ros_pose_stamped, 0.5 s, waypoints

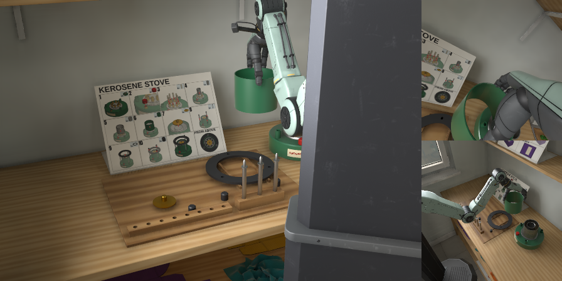R 651 306 305, 0 0 -100, 96 28 0, 115, tips 19 -21 143, 28 135 144, 5 134 146, -16 128 145. Base. Camera -787 89 721, 88 23 -41, 24 -97 -2
pose: {position: {x: 0.6509, y: 0.3063, z: 0.3052}, orientation: {x: -0.601, y: -0.799, z: 0.000, w: 0.002}}
gripper: {position: 0.1152}
thumb: {thumb_x: 0.0187, thumb_y: -0.0208, thumb_z: 0.1430}
index: {index_x: 0.0281, index_y: 0.1346, index_z: 0.1440}
middle: {middle_x: 0.0052, middle_y: 0.1337, middle_z: 0.1461}
ring: {ring_x: -0.0163, ring_y: 0.1277, ring_z: 0.1448}
base: {forward: 0.0000, left: 0.0000, turn_left: 0.000}

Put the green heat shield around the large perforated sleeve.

pose: {position: {x: 0.7345, y: 0.2126, z: 0.3055}, orientation: {x: -0.666, y: -0.746, z: 0.000, w: -0.001}}
gripper: {position: 0.1147}
thumb: {thumb_x: 0.0167, thumb_y: -0.0028, thumb_z: 0.1470}
index: {index_x: 0.0267, index_y: 0.1159, index_z: 0.1496}
middle: {middle_x: 0.0060, middle_y: 0.1218, middle_z: 0.1484}
ring: {ring_x: -0.0162, ring_y: 0.1235, ring_z: 0.1457}
base: {forward: 0.0000, left: -0.0001, turn_left: 0.000}
